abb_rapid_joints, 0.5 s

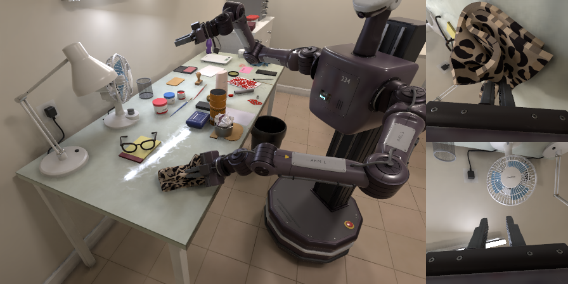R joints 72 65 -26 102 -80 -49 116, 616 -448 355, 87 -35 -34, 37 93 0, 30. L joints 73 32 -80 76 -27 -8 132, 728 23 42, 65 -56 -51, 7 72 -69, 6. Torso joints 521. Camera 878 604 631, -30 -74 -60, -93 37 1
T_ROB_R: MoveAbsJ [72.0,65.2,-26.3,101.6,-79.7,-48.5,116.0], vmax, fine, tool0;
T_ROB_R: g_MoveTo 30.3;
T_ROB_L: MoveAbsJ [73.2,32.2,-80.3,75.7,-26.6,-8.2,132.1], vmax, fine, tool0;
T_ROB_L: g_MoveTo 6.4;
Set_torso [521.1];

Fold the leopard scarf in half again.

T_ROB_L: MoveAbsJ [73.0,32.3,-80.4,75.8,-26.1,-8.3,131.8], vmax, fine, tool0;
T_ROB_L: g_MoveTo 25.4;
